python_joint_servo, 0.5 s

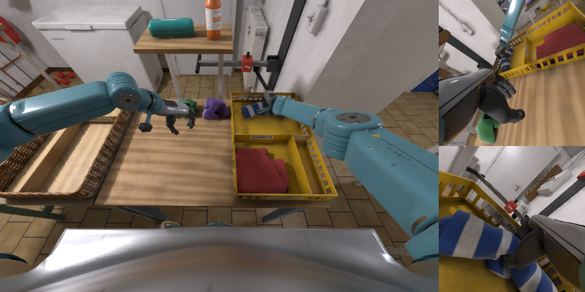R joints 72 15 -102 30 24 -15 79, 736 -238 35, 35 0 -94, 94 -1 35, 12, tips 13 23 124, 22 50 125, 4 52 127. L joints 76 50 -81 110 72 -52 6, 474 133 163, 0 0 -100, -57 82 0, 40, tips 15 -19 124, 21 -75 125, 4 -74 126. Torso joints 340. Base. Head 0 57. Camera 126 0 582, 54 0 -84, 0 -100 0
right.servo_j([1.261, 0.268, -1.781, 0.528, 0.411, -0.263, 1.381])
right.gripper.move(0.012)
right.move_thumb(0.013, 0.023, 0.124)
right.move_index(0.022, 0.050, 0.125)
right.move_middle(0.004, 0.052, 0.127)
left.servo_j([1.326, 0.872, -1.407, 1.927, 1.265, -0.907, 0.101])
left.gripper.move(0.040)
left.move_thumb(0.015, -0.019, 0.124)
left.move_index(0.021, -0.075, 0.125)
left.move_middle(0.004, -0.074, 0.126)
torso.move(0.340)
base.move(0.000, 0.000, 0.000)
head.move(0.001, 1.000)

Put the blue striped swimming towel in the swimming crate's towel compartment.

right.servo_j([1.261, 0.253, -1.801, 0.499, 0.459, -0.249, 1.352])
right.gripper.move(0.000)
right.move_thumb(0.016, 0.036, 0.122)
right.move_index(0.021, 0.042, 0.123)
right.move_middle(0.004, 0.046, 0.123)
left.servo_j([1.327, 0.871, -1.407, 1.926, 1.266, -0.907, 0.100])
left.move_middle(0.004, -0.074, 0.125)
